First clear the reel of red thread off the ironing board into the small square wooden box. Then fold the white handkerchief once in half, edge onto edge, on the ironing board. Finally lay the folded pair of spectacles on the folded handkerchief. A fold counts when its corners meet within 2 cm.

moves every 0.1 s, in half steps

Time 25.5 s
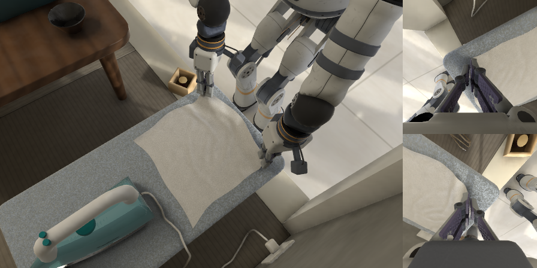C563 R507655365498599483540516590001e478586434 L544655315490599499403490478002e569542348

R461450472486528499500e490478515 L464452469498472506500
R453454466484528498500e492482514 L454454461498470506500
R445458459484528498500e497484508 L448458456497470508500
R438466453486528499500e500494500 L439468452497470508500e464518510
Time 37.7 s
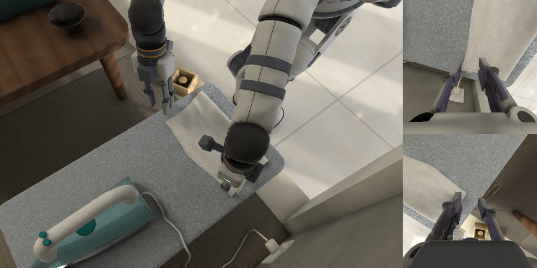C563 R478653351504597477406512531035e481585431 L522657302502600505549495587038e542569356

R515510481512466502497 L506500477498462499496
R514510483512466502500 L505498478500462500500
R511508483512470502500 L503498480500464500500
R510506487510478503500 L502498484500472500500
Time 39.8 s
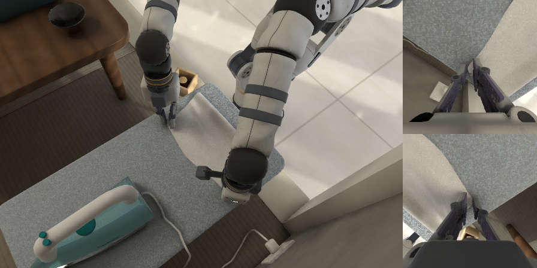C563 R483666346508598484400509504007e494596420 L523666296501600505519495598009e543579350

R507506501500500500495 L503506510500500500495
R508506499 L503508510
R508504499 L504506508
R510504500 L503508510
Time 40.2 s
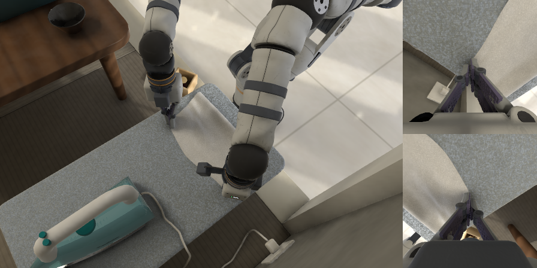C563 R484666346508598484400509504000e493596420 L523666298501600505519495598002e542578352

R511504499 L503508510
L501510508
hold
hold
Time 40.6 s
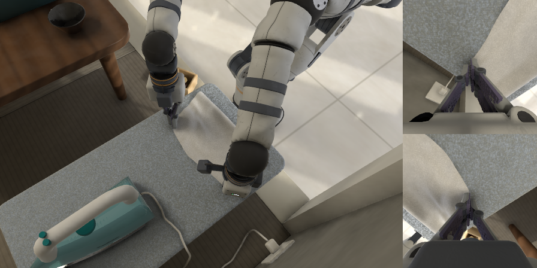C563 R485666346508598484400508504000e493595420 L523666299501600505519495598002e542577353

hold
hold
R503484500e495498503
R508468503503500500500e492484504
R529466515508502503500e486468504
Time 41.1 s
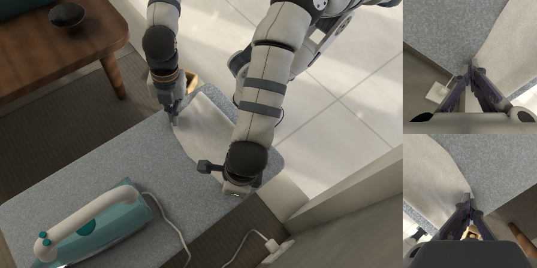C563 R487662347507599485400508505000e492594421 L523666299501600505519495598002e542577353

R556480529515504507500e489466507
R571492539518506509500
R575502541519506508500
R555516533516504505500
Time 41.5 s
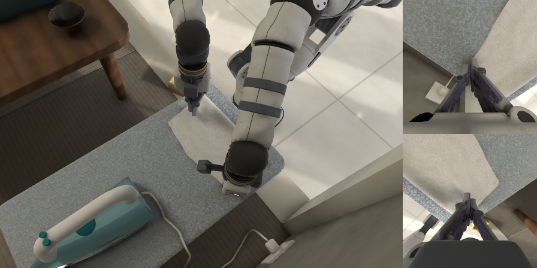C563 R501661355501600496400501509000e491587422 L523666299501600505519495598002e542577353

R535526520510502503500
R515530510
R508528503503502500500
R510518503501506498500 L500508503500504500500
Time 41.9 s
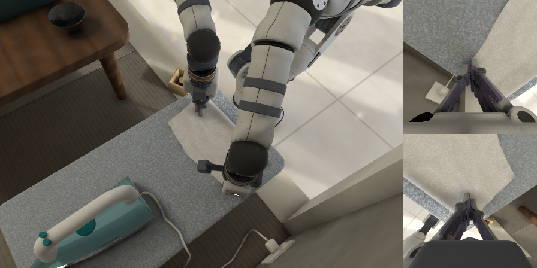C563 R504666357500600500401500511000e493589420 L523666299501600505519495598002e542577353

R519508505501510498500 L500508503500508500500
R525502507500512500500 L502508501502514501500
R528502507500512500500 L502508501502516501500
R526502506500512500500 L500508500500514500500
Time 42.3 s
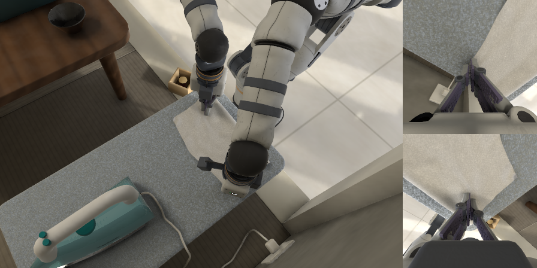C563 R509666358500600499402500519000e493587420 L523666299502600505528495596002e542577353

R522500505501510498507 L500508500500510500500
R513486503501506498500
R503472500500504500513e496490502
R481462492500502500500
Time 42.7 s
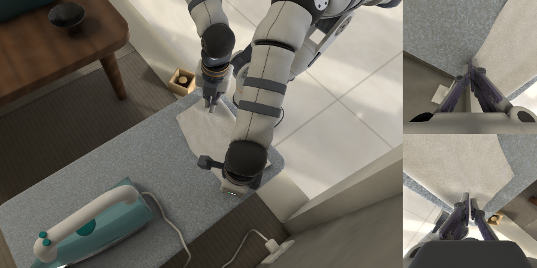C563 R511663358500600500403500523011e493585420 L523666299502600505531495595002e542577353

R460464486500502497519
R442474480
R430488475500502497507
R426494474500502497500
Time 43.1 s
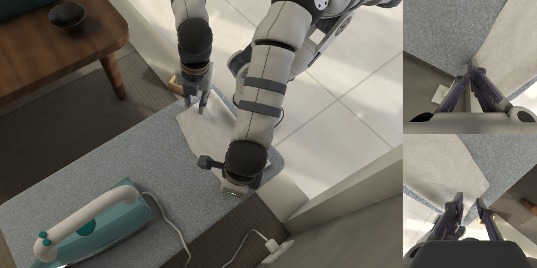C563 R498658354502600500403502524028e493586421 L523666299502600505531495595002e542577353

R430496475498502496503
R447496481
R463498486
R481500492
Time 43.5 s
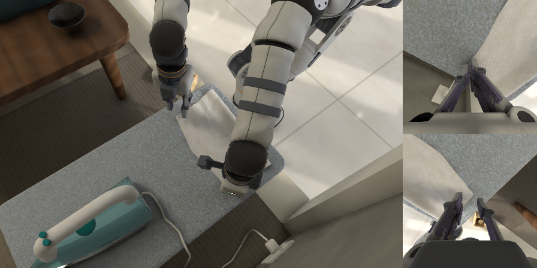C563 R488657351504600499403505525031e497590418 L523666299502600505531495595002e542577353

hold
hold
R498500499500502500500
hold
